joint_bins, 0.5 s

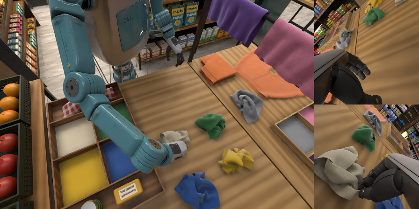R joints 57 38 -30 48 79 -69 -68, 610 -378 805, 5 -3 -100, 59 81 1, 0, tips 11 40 125, 21 48 125, 4 52 126. L joints 11 15 -47 137 -12 -99 38, 349 74 823, 0 0 -100, -99 13 0, 49, tips 15 -15 124, 21 -79 125, 4 -79 125. Torso joints 273. Base. Camera 605 -533 1379, -26 47 -85, 84 54 4

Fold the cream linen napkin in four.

106 152 138 191 126 130 181 0 128 128 128 128 128 128 128 128 128 128 128 128 128 128 128 128 131 128 128 128 128 128 128 128 128 128 128 128 128 128
